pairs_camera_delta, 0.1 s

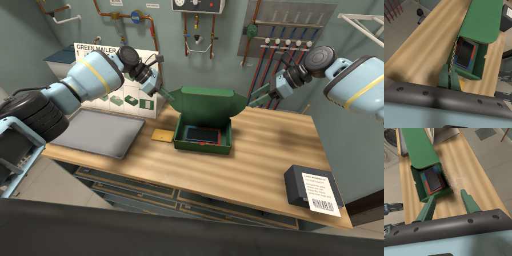R 232 -107 587, -63 37 68, 36 -64 68, 60. L -86 -122 646, 66 52 54, 5 69 -72, 2. Base. Head 6 49. Camera 1415, 0 -66 -75

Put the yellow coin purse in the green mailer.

R: position x=+0 y=+0 z=+0 | L: grip=+22 | base forward=+0 left=+0 turn_left=+0.0
